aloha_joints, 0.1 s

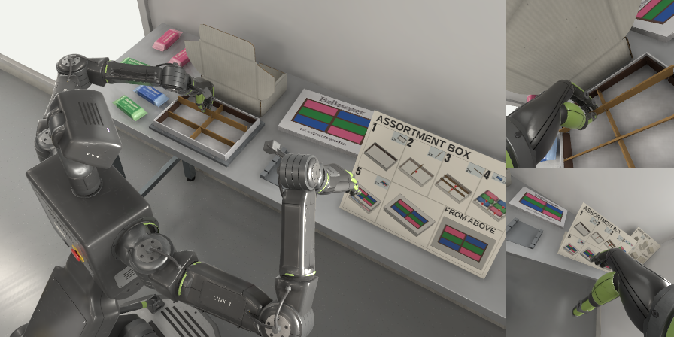R joints 97 73 -48 109 -94 105 -148, 408 -369 299, 0 0 -100, 100 0 0, 96, tips 15 -12 123, 21 106 124, 4 106 125, -13 107 122, -28 104 102. L joints 86 56 -88 108 53 -77 73, 536 271 50, 0 0 -100, -96 -29 0, 0, tips 14 -40 124, 25 -51 125, 5 -53 125, -10 -43 56, -22 -42 51. Torso joints 382. Base. Camera -197 -866 1329, 40 50 -76, 75 -66 -3
[1.502, 0.984, -1.529, 1.885, 0.917, -1.344, 1.273, 0.00, 0.014, -0.040, 0.124, 0.025, -0.051, 0.125, 0.005, -0.053, 0.125, -0.010, -0.043, 0.056, -0.022, -0.042, 0.051, 1.689, 1.270, -0.841, 1.896, -1.644, 1.829, -2.580, 1.00, 0.015, -0.012, 0.123, 0.021, 0.106, 0.124, 0.004, 0.106, 0.125, -0.013, 0.107, 0.122, -0.028, 0.104, 0.102, 0.382, 0.000, 0.000, 0.000]

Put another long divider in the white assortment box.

[1.513, 0.976, -1.529, 1.882, 0.921, -1.369, 1.265, 0.00, 0.016, -0.059, 0.116, 0.021, -0.039, 0.120, 0.006, -0.043, 0.120, -0.010, -0.043, 0.056, -0.021, -0.041, 0.051, 1.689, 1.270, -0.841, 1.896, -1.644, 1.829, -2.580, 1.00, 0.015, -0.012, 0.123, 0.021, 0.106, 0.124, 0.004, 0.106, 0.125, -0.013, 0.107, 0.122, -0.028, 0.104, 0.102, 0.382, 0.000, 0.000, 0.000]
